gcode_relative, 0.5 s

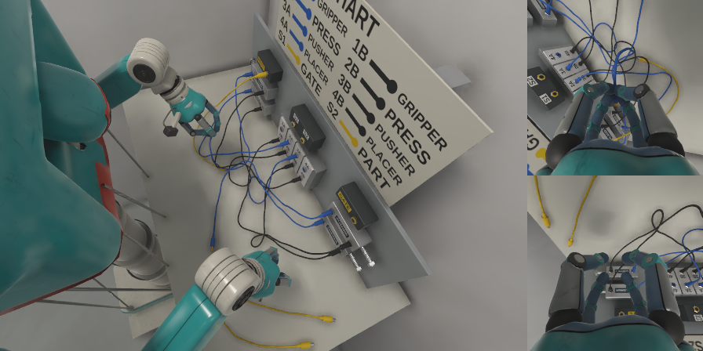R 334 -280 161, 44 1 -90, 63 71 31, 30, tips 0 -22 123, 22 0 123, 0 22 123, -22 0 123. L 328 90 201, 42 -29 -86, -90 -22 -36, 6, tips 0 6 121, 8 0 122, 0 -13 123, -14 0 123. Base. Camera 237 -331 764, 26 40 -88, 91 -40 9

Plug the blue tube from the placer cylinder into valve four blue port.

T1 G91 G1 X0.0 Y0.0 Z0.0 A0.0 B0.0 C0.0 S30.3
T2 G91 G1 X59.5 Y-78.7 Z-1.2 A5.6 B-2.4 C-22.4 S0.0
